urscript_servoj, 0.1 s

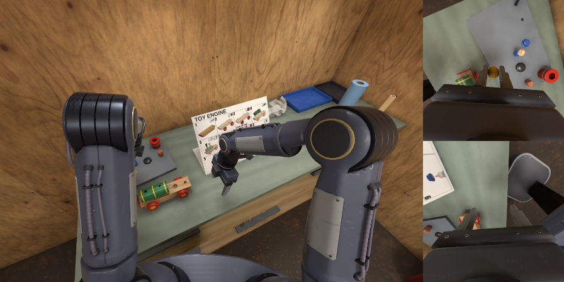R joints -28 43 -2 100 -9 47 94, 416 7 150, -9 15 -98, -87 -50 0, 76. L joints -26 40 -53 97 -11 45 85, 470 386 171, -1 35 -94, 100 6 1, 24. Torso joints 596. Base. Camera 54 8 770, 69 6 -72, 9 -100 0
servoj([-0.4909, 0.7437, -0.0377, 1.7490, -0.1556, 0.8225, 1.6404]) # right
rq_move(79) # right
servoj([-0.4521, 0.7011, -0.9190, 1.6955, -0.1957, 0.7777, 1.4895]) # left
rq_move(198) # left
set_torso([0.596])
set_base([0.000, 0.000, 0.0000])

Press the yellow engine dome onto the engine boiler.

servoj([-0.4906, 0.7433, -0.0376, 1.7496, -0.1556, 0.8211, 1.6402]) # right
servoj([-0.6312, 0.6827, -0.9809, 1.7811, -0.1913, 0.8444, 1.6451]) # left
rq_move(255) # left
set_base([0.000, 0.000, 0.0001])
